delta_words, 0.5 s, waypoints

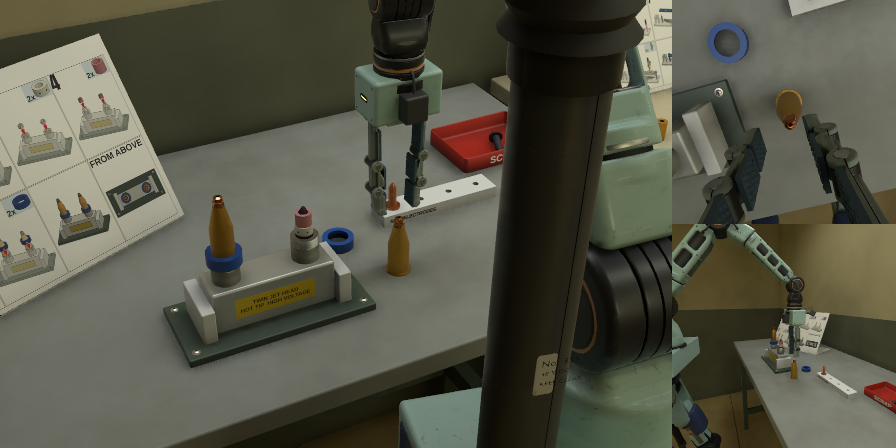R 67 647 1042, 0 100 0, 91 0 42, 38. Base. Camera 775, -1 55 83, 100 2 0

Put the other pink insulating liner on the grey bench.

R left 80 up 69 near 43 tipaway 0 B500500500
